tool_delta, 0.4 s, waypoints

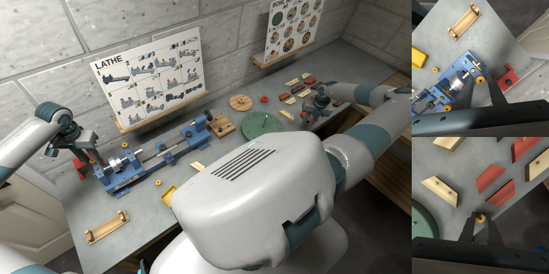R 558 908 723, -1 100 0, 96 1 -27, 24. L -427 728 401, 0 100 0, -100 0 -1, 35. Base. Camera 926, 1 82 58, 100 -1 0

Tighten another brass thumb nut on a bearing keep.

R500500500500500500477 L500500500500500456501
